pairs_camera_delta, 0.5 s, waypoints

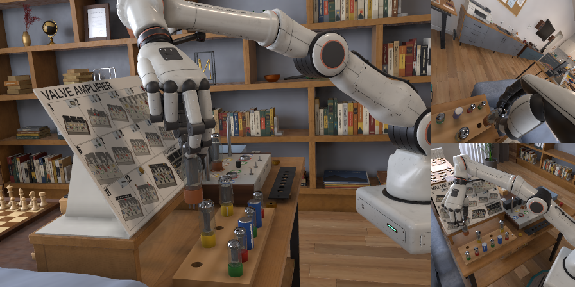R -46 4 774, 6 98 20, 44 15 -88, 23, tips 21 44 176, 34 88 178, 9 88 178, -14 60 80, -31 60 72. Base. Camera 1178, -6 -98 -20

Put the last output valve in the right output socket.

position x=+28 y=-37 z=+112 rotation rx=+2.1 ry=+31.4 rz=+6.2 grip=-15 thumb thumb_x=+3 thumb_y=+30 thumb_z=-10 index index_x=-3 index_y=-16 index_z=-5 middle middle_x=-1 middle_y=-13 middle_z=-5 ring ring_x=+0 ring_y=+0 ring_z=+0 little little_x=+1 little_y=+0 little_z=+0 | base forward=+0 left=+0 turn_left=+0.0
